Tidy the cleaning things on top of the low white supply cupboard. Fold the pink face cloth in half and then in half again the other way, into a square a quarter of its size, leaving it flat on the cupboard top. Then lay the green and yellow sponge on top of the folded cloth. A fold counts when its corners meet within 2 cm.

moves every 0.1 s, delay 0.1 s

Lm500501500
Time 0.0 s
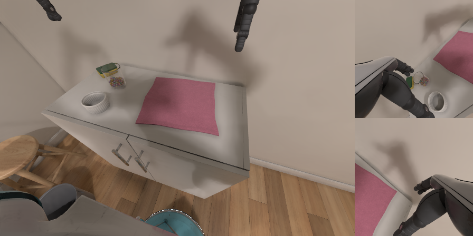C552 R533523326500600500531500595096t515488623i521606624m504606625e584498264 L425516321500600500469500405096t515512623i521394624m504394625e373520276

R500503499t500506501i500494501m500494500 L502503500500505500500t500494501i500506501m500506500
R499507498500499500500t500511501i500489501m500488500 L505508500500513500500t500489501i500511501m500512500
R499510497t500511501i500488501m500488500 L507512500500517500500t500489501i500512501m500512500e497511500
R500511496500499500500t500512500i500489500m500488500 L508512500500519500500t500488500i500512500m500512500
R500511496t500512500i500489500m500488500 L508512499500519500500t500488500i500511500m500512500
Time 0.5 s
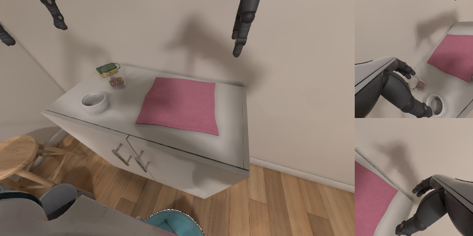C552 R533526325500600500530500596079t515499624i521593626m504594625e585499264 L428520321500600500452500412079t515501624i521407626m504406625e372523276

R499511496500499500500t500512500i500489500m500488500 L508512499500519500500t500488500i500510500m500512500
R499511497t500511500i500490500m500489500 L508513500500519500500t500498500i500501500m500504500
R499511497500499500500t500508500i500496500m500498500 L508512500500519499500t500491500i500505500m500502500
R499511497t500499500m500498500 L508512500500518499500t500499500i500503500m500503500
R500511496500499500500t500499500i500499500 L508513500500518500500t500496500i500504500m500505500
